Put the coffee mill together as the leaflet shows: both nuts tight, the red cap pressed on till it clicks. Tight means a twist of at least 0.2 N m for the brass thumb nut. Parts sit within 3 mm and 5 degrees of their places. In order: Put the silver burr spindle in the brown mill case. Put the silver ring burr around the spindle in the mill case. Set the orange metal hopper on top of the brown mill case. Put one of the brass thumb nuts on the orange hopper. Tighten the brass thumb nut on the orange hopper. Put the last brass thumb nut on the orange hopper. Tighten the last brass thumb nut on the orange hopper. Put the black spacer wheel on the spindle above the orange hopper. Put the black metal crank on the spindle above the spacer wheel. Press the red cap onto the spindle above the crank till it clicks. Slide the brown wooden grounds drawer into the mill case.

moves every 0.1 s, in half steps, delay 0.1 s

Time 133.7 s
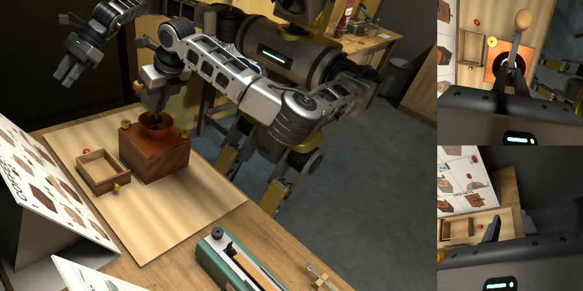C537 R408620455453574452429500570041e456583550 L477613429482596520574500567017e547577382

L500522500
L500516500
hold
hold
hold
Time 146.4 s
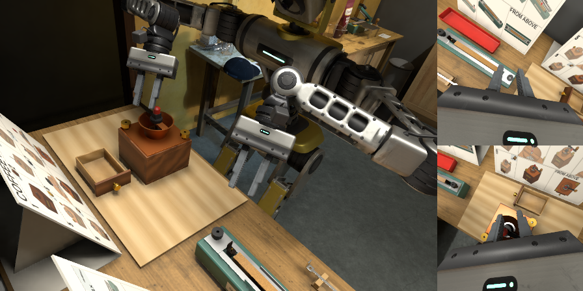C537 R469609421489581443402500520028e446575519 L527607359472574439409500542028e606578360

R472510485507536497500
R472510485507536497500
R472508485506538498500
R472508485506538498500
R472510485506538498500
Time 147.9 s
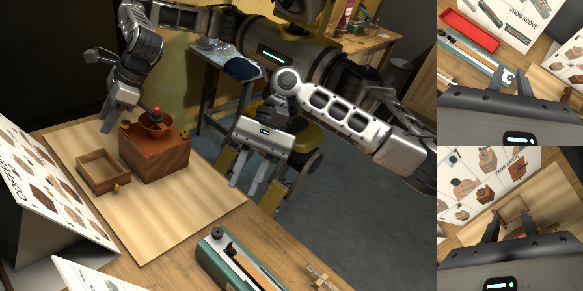C537 R448619410461591487469500595044e451573487 L527607359472574439409500542028e606578360

R480518489501536493500
R482520488500538494500
R484520487500538494500
R484520487500536494500
R485522489500536494500
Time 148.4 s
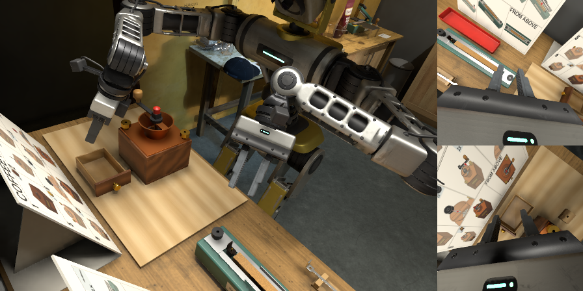C537 R443624407465594501504500600044e454575479 L527607359472574439409500542028e606578360

R485524491500538494500
R487524490498538494500
R490526491498536494500
R491528493497536493500
R491528495495536493500
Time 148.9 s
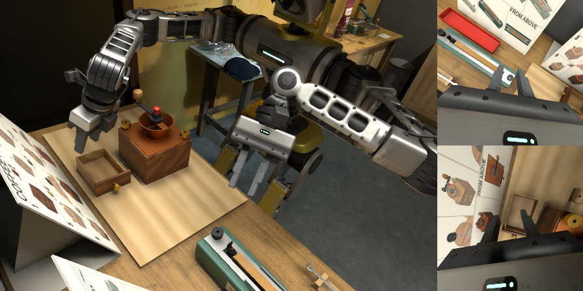C537 R440630404473596511537500593044e459579471 L527607359472574439409500542028e606578360

R496530495496536495500
R496530495496538495500
R498530496496536495500
R499526498496530495500
R500520500497524497500
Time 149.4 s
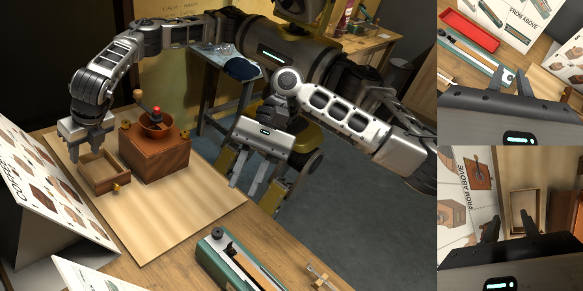C537 R439638403483597515566500575044e462584466 L527607359472574439409500542028e606578360

R500512500499514498500
hold
hold
hold
R500506500498502501500
R500510500
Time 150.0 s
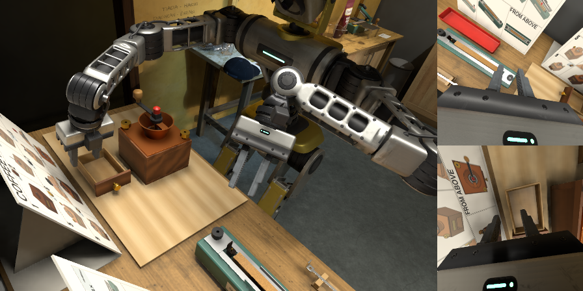C537 R439640403485598516573500569044e464585465 L527607359472574439409500542028e606578360

R500508500499502498500
hold
R500500500500500500500
hold
hold
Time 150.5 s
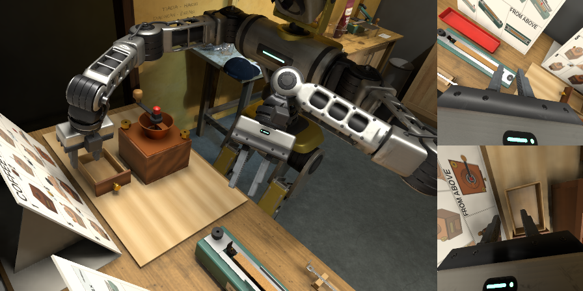C537 R439642403486598515574500568044e463586465 L527607359472574439409500542028e606578360

hold
R499512498
R498524496500498500500
R500538496500496500500
R499546498
R500540500
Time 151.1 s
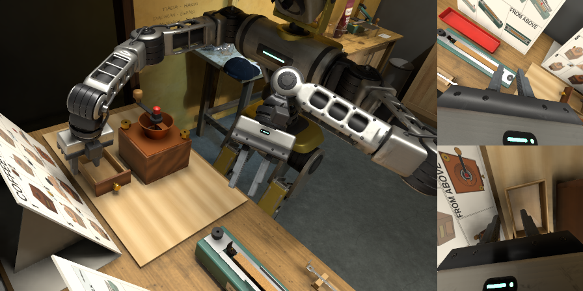C537 R439648402486598515572500569044e464588464 L527607359472574439409500542028e606578360

R500528500
R500514500
hold
R500500500
R500500500500500500460
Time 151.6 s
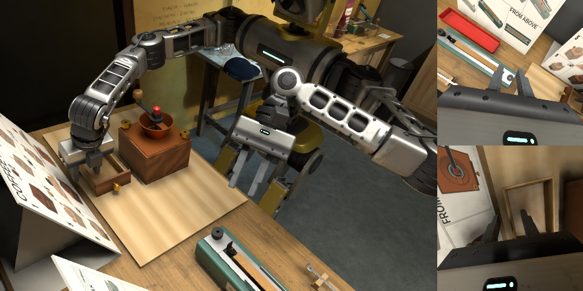C537 R439653403486598515572500569044e465591464 L527607359472574439409500542028e606578360

R500500500500500500460
R500500500500500500474
hold
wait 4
R500490500500496500500
R499478498500492500500
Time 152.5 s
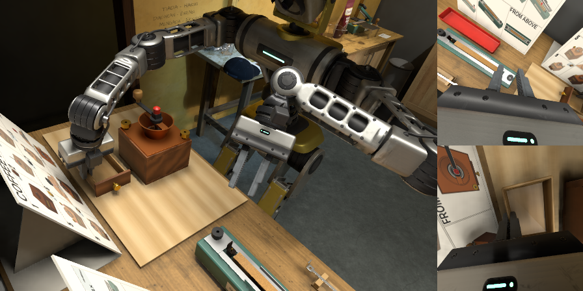C537 R439653403486598515573500569003e465591464 L527607359472574439409500542028e606578360

R494462496500482500500
R488452492500472500500
R482446488500466500500
R476446490500464500500
R473454507500462500500
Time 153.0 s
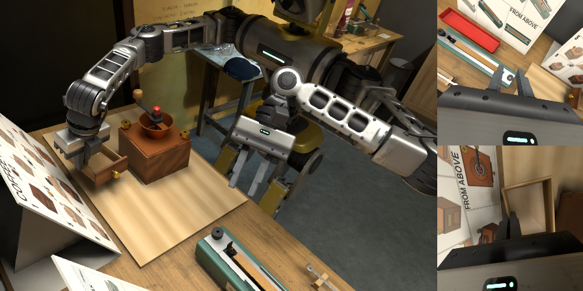C537 R436643401483598512558500582003e464586464 L527607359472574439409500542028e606578360

R468464528500462500500
R470476543500464500500
R473486550500464500500
R476494553502462499500
R477496555502462499500
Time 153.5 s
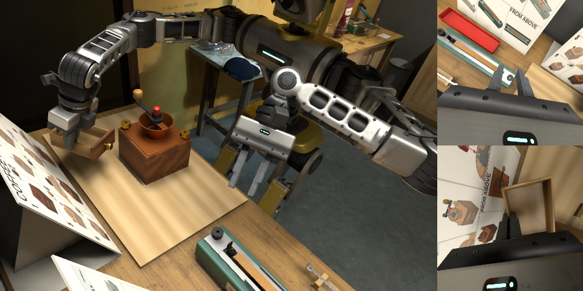C537 R429635408479598505526501597003e455582476 L527607359472574439409500542028e606578360

R480498556500462500500
R480500556500462500500
R482502555502462499500
R484504556502464499500
R484508556499464498500
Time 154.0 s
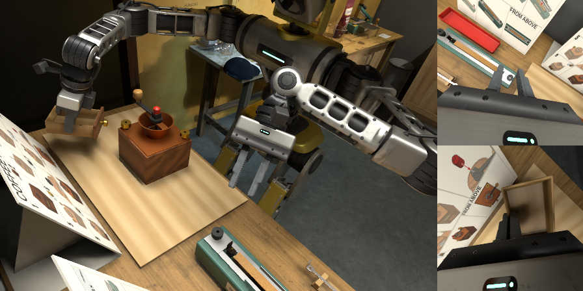C537 R423634423479598498490500600003e448582495 L527607359472574439409500542028e606578360

R488514555499462498500
R496526547502462499500
R506536534502464499500
R516546517500464500500
R522550502500464500500
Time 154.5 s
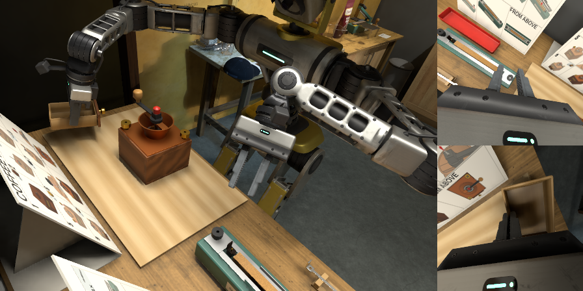C537 R421640436482598491457500590003e446585512 L527607359472574439409500542028e606578360

R522550495500468500500
R516544496500472500500
R506532498500482500500
R502520499
R500510500
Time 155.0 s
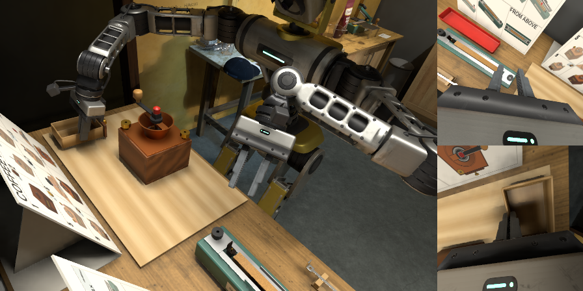C537 R426652436485598486434500575003e446589514 L527607359472574439409500542028e606578360

hold
R500500500
hold
R500500500500498500540
R500500500500498500540
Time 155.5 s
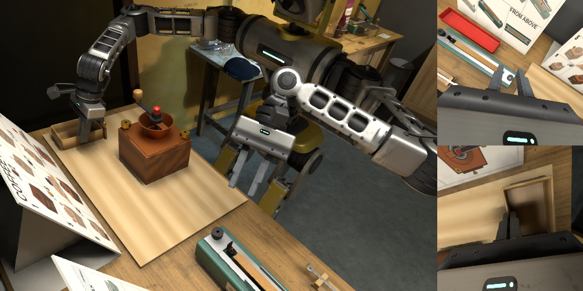C537 R426653436485598486434500575004e446590514 L527607359472574439409500542028e606578360

R500500500500500500526
hold
R500498500
R500488500
R500474500
R501454502499500503500
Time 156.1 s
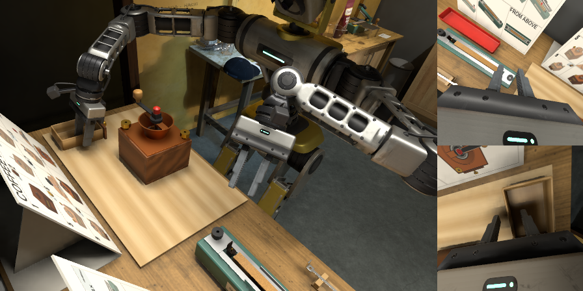C537 R426652436485598486433500575044e446590514 L527607359472574439409500542028e606578360

R502440506497500503500
R508442525492500508500
R517452547486500514500
R524464568483500518500
R527476575483500518540
